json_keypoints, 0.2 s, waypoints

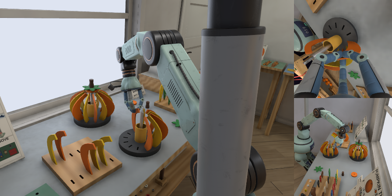R 444 -259 130, -40 16 -90, 39 -86 -33, 1, tips 0 -9 145, 6 1 144, -10 5 146. Base. Camera -90 413 564, 53 -75 -40, -80 -60 8
{"arm": {"points": [491.4, -278.3, 238.4, 439.7, -249.5, 133.5, 448.1, -267.7, 126.5], "thumb": [0.0, -8.5, 144.9], "index": [6.0, 1.3, 144.2], "middle": [-9.8, 5.4, 146.3]}, "base": [0.0, 0.0, 0.000]}

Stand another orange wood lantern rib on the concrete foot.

{"arm": {"points": [491.3, -278.4, 238.2, 438.0, -246.0, 134.6, 449.7, -271.5, 124.9], "thumb": [0.0, -13.3, 144.9], "index": [10.2, 3.7, 144.2], "middle": [-14.0, 8.1, 146.5]}, "base": [-0.3, 0.3, 0.000]}
